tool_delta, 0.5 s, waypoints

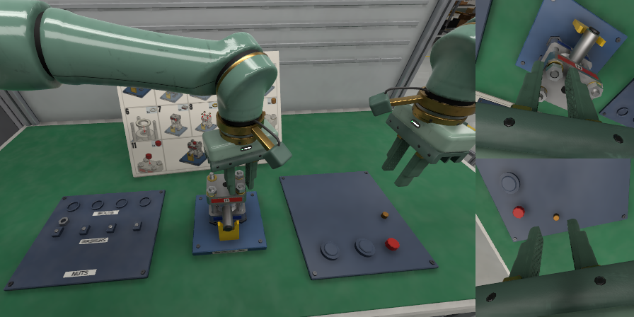R 294 288 284, 0 100 0, -8 0 100, 30. L 5 312 276, 1 100 0, -93 1 -36, 26. Base. Camera 430, 0 67 75, 100 0 0

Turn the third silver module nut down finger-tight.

R500500500500500500500 L500500500500499429500 B500500500
